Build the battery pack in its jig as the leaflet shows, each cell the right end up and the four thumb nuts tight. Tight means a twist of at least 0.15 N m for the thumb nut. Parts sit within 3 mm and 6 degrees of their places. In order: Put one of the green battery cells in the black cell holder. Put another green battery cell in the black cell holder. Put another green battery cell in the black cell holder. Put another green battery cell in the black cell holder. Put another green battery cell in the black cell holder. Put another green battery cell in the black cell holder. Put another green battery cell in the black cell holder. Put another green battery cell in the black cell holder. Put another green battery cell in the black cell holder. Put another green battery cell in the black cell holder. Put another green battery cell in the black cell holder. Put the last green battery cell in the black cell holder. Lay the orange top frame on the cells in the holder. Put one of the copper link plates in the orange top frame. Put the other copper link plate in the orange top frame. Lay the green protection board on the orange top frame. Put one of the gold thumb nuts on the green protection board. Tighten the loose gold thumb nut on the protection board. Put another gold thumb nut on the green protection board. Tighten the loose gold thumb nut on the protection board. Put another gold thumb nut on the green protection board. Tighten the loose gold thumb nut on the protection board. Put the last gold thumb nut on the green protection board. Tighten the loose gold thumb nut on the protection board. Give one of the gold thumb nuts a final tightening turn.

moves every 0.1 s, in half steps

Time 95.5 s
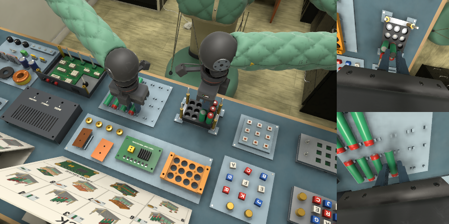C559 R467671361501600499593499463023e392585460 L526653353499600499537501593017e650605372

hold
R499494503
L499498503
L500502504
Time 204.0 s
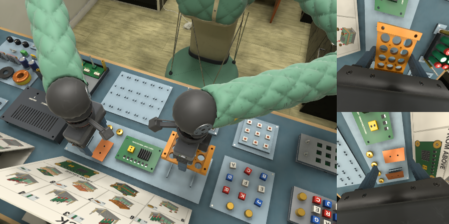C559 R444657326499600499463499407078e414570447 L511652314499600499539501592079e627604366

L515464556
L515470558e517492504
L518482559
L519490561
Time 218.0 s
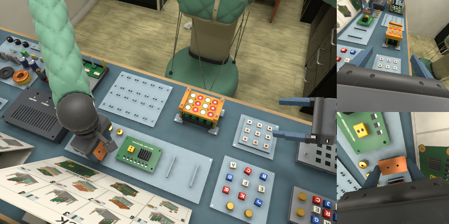C559 R445668325499600499457499410066e412579444 L569640334415540534537500593096e704629406

R500462504
R509456507e515490490
R519450512
R530446517
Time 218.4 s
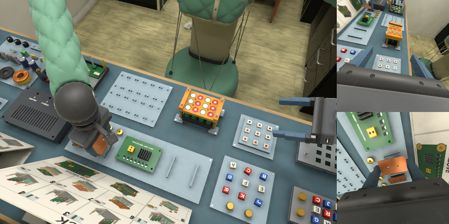C559 R447659326499600499457499410066e412574445 L569640334415540534537500593096e704629406

R536446523
R541450525
R548456525
R557470528501498497500e522484490
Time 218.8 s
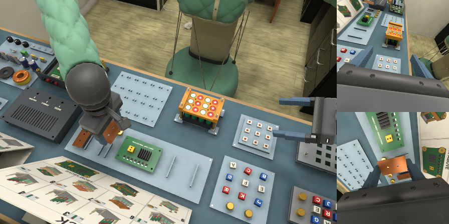C559 R457650331499600499457499410066e413568448 L569640334415540534537500593096e704629406

R568478532
R579484539500498500500
R588486542500498500500
R596484545500496500500
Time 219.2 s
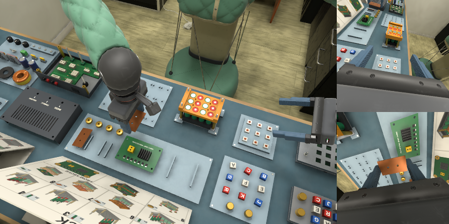C559 R474647339499600499459499409066e416561449 L569640334415540534537500593096e704629406

R596484545e537484484
R599486546500496500500
R598488545
R593490544501496497500e539488479
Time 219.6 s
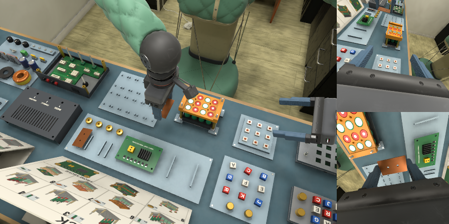C559 R495645348499600499461499408066e423556448 L569640334415540534537500593096e704629406

R584490543
R579492539500496500500
R568494534
R553498527
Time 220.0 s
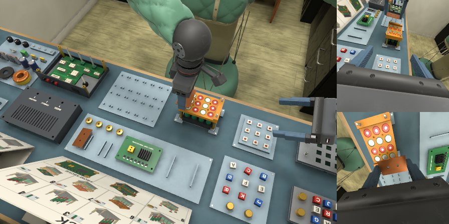C559 R511644355499600499463499407066e430551446 L569640334415540534537500593096e703629406

R538502522
R525508516
R519512512
R512520508
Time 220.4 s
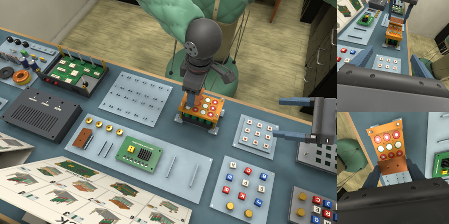C559 R516647358499600500463499407066e432551445 L569640334415540534537500593096e703629406

R504524505
R499524503e508520480
R499520503
R499510503
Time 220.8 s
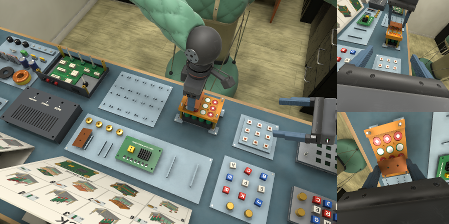C559 R516652358499600500463499407066e433552443 L569640334415540534537500593096e703629406

hold
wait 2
R499500503
R501502502
R500506500
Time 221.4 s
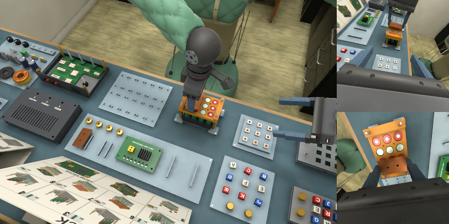C559 R516653358499600500463499407066e433553443 L569640334415540534537500593096e703629406

R498504501
R499504503
R499502503
hold
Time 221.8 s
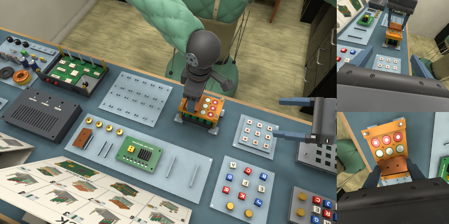C559 R516654358499600500463499407066e433554442 L569640334415540534537500593096e703629406

hold
hold
R497496503
hold
hold
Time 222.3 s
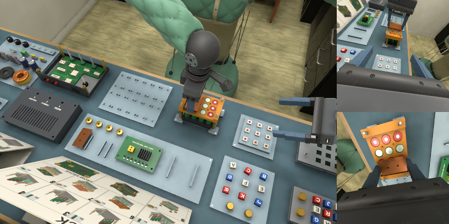C559 R516655358499600500463499407066e433554442 L569640334415540534537500593096e703629406

R499498503
R499500503
hold
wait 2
R500498504
